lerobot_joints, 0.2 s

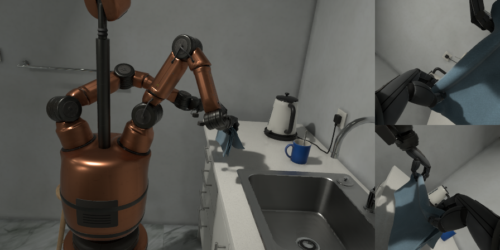R joints 106 2 -21 132 -95 -81 30, 22 -533 1063, 41 -28 -87, 71 -49 50, 6, tips 15 32 103, 18 51 106, 4 51 105, -11 46 103. L joints -43 82 50 79 24 -25 -80, 194 -524 1061, 8 -60 -79, -9 79 -61, 6, tips 14 -33 103, 18 -52 105, 3 -51 105, -10 -46 103. Torso joints 132. Camera -1311 -255 1590, 93 -6 -35, -4 -100 7
{"right_j1.pos": 105.7, "right_j2.pos": 2.0, "right_j3.pos": -20.9, "right_j4.pos": 132.0, "right_j5.pos": -95.4, "right_j6.pos": -81.0, "right_j7.pos": 30.2, "right_grip.pos": 8, "right_thumb_x.pos": 14.5, "right_thumb_y.pos": 32.2, "right_thumb_z.pos": 103.4, "right_index_x.pos": 17.5, "right_index_y.pos": 51.1, "right_index_z.pos": 105.6, "right_middle_x.pos": 3.7, "right_middle_y.pos": 50.7, "right_middle_z.pos": 104.9, "right_ring_x.pos": -10.8, "right_ring_y.pos": 45.7, "right_ring_z.pos": 102.7, "left_j1.pos": -43.0, "left_j2.pos": 81.8, "left_j3.pos": 49.7, "left_j4.pos": 79.5, "left_j5.pos": 24.5, "left_j6.pos": -25.2, "left_j7.pos": -80.3, "left_grip.pos": 8, "left_thumb_x.pos": 13.6, "left_thumb_y.pos": -32.6, "left_thumb_z.pos": 103.1, "left_index_x.pos": 17.8, "left_index_y.pos": -51.6, "left_index_z.pos": 105.4, "left_middle_x.pos": 3.2, "left_middle_y.pos": -51.0, "left_middle_z.pos": 105.1, "left_ring_x.pos": -10.3, "left_ring_y.pos": -46.3, "left_ring_z.pos": 102.8, "t1.pos": 132.0}

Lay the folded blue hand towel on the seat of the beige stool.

{"right_j1.pos": 102.9, "right_j2.pos": 0.8, "right_j3.pos": -18.9, "right_j4.pos": 132.0, "right_j5.pos": -94.4, "right_j6.pos": -78.2, "right_j7.pos": 31.2, "right_grip.pos": 0, "right_thumb_x.pos": 13.9, "right_thumb_y.pos": 44.6, "right_thumb_z.pos": 98.8, "right_index_x.pos": 17.4, "right_index_y.pos": 40.9, "right_index_z.pos": 102.4, "right_middle_x.pos": 3.2, "right_middle_y.pos": 47.1, "right_middle_z.pos": 103.1, "right_ring_x.pos": -10.8, "right_ring_y.pos": 45.4, "right_ring_z.pos": 102.5, "left_j1.pos": -42.6, "left_j2.pos": 81.4, "left_j3.pos": 48.6, "left_j4.pos": 78.0, "left_j5.pos": 25.2, "left_j6.pos": -24.7, "left_j7.pos": -80.1, "left_grip.pos": 0, "left_thumb_x.pos": 14.5, "left_thumb_y.pos": -45.6, "left_thumb_z.pos": 98.1, "left_index_x.pos": 17.2, "left_index_y.pos": -40.7, "left_index_z.pos": 101.4, "left_middle_x.pos": 3.4, "left_middle_y.pos": -46.3, "left_middle_z.pos": 103.1, "left_ring_x.pos": -10.2, "left_ring_y.pos": -45.3, "left_ring_z.pos": 102.5, "t1.pos": 132.0}
